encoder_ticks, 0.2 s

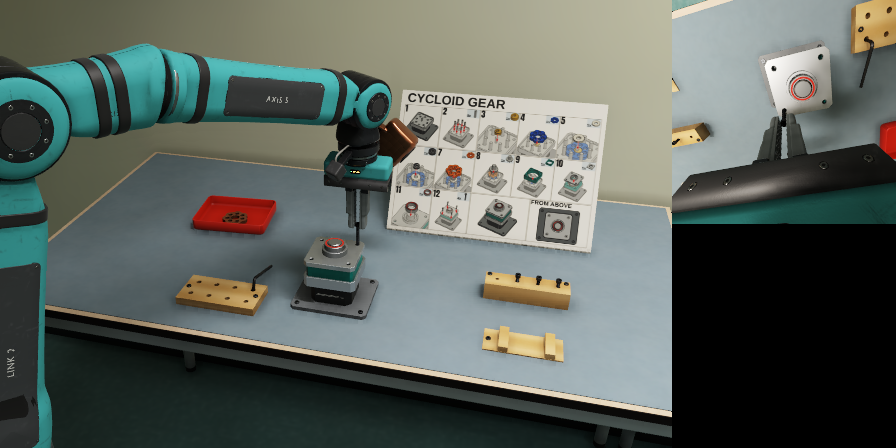R joints 40 8 98 0 74 -34, 571 -428 147, 0 0 -100, 10 99 0, 9. Camera -499 -557 749, 86 14 -49, 15 -99 -1
2504,2135,3168,2050,2888,1660,9

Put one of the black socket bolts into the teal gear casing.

2504,2136,3170,2050,2885,1660,0
